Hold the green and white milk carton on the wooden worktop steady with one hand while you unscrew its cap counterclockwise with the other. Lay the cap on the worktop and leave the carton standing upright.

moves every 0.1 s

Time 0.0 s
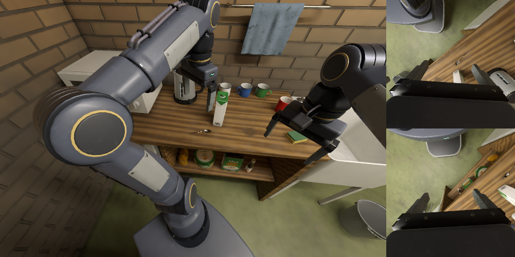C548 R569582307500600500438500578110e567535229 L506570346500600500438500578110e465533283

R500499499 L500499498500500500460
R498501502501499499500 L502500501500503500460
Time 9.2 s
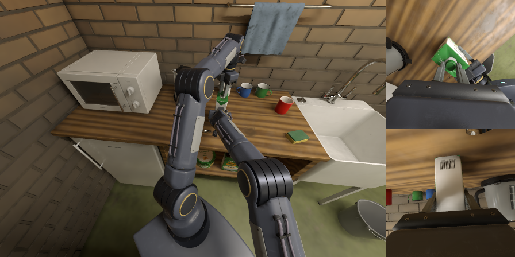C548 R541633402518555581402500522060e541576279 L541602404499600499545500411026e503550336

hold
L499495498
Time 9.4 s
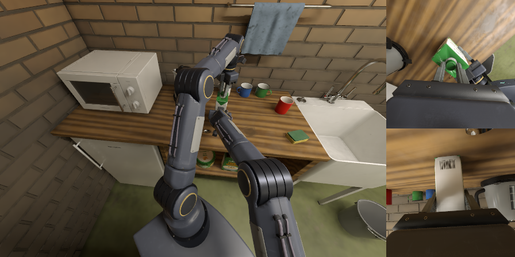C548 R541633402518555581402500522060e541576279 L541602404499600500545500411026e503550336

L497492499
L490491499
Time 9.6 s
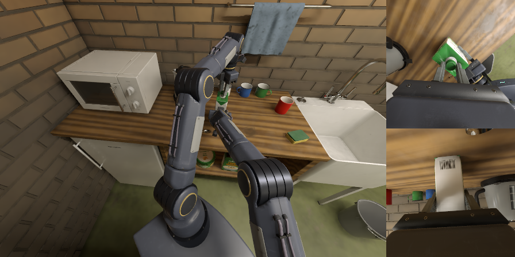C548 R541633402518555581402500522060e541576279 L541601404499600500545500411026e503550336

L480493499
L465495500
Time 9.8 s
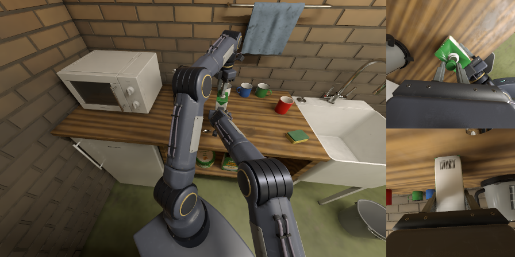C548 R541633402518555581402500522060e541576279 L536599404499600500545500411026e500548335

L455498500
L448503499
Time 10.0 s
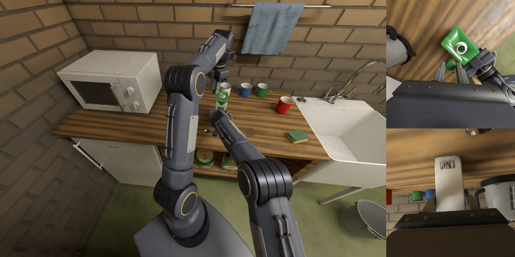C548 R541633402518555581402500522060e541576279 L527599405499600500545500410026e495546333

L444507498
L445517500
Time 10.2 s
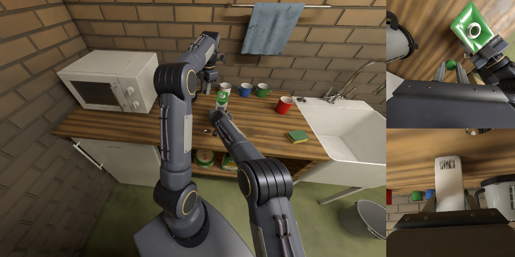C548 R541633402518555581402500522060e541576279 L515601405499600500545500410026e489544330

L449528501
L461541500
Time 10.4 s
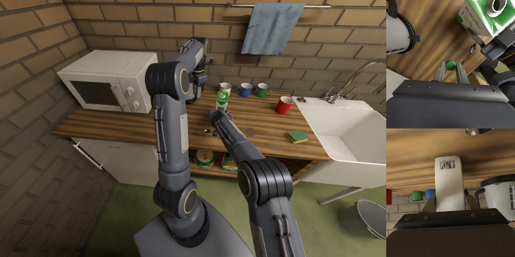C548 R541633402518555582402500522060e542576279 L504607406499600500545500410026e485543329

L474550499
L487555499e495507510
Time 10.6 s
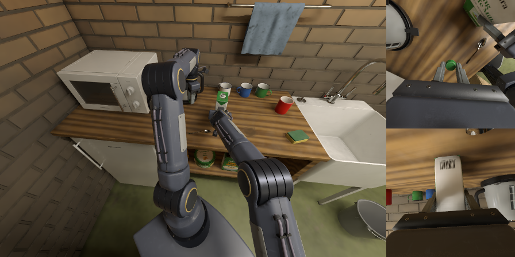C548 R541633402518555581402500522060e542576279 L498618406499600499545500410026e484544330

L493557499
L497555498
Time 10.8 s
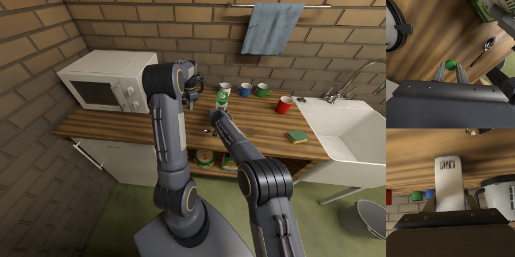C548 R541633402518555581402500522060e542576279 L496630406499600499545500410026e483546333

L500551497
L502539498
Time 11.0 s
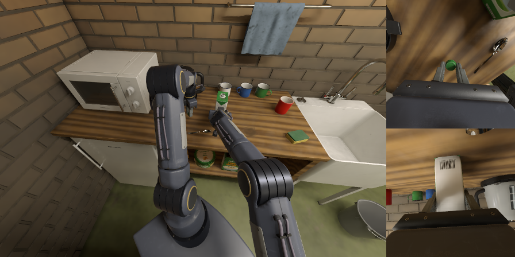C548 R541633402518555581402500522060e542576279 L496642405499600499545500410026e484548336

L501529498
L500518498
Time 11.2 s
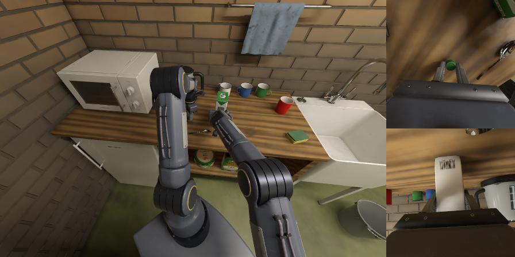C548 R541633402518555581402500522060e542576279 L496648405499600500545500410026e485550338

L499511498
L499505499
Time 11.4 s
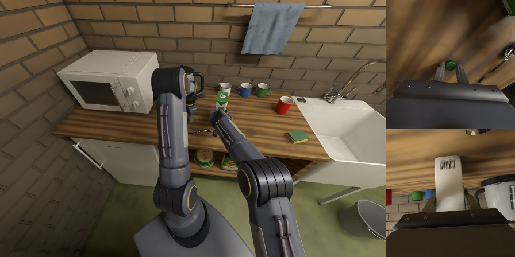C548 R541633402518555581402500522060e541576279 L496652405499600500545500411026e485551339

L499503498
L500501498
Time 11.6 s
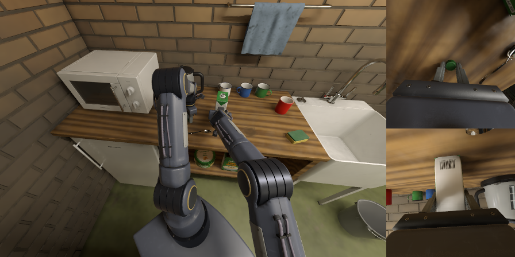C548 R541633402518555581402500522060e541576279 L496653405499600500545500411026e485551340

hold
hold
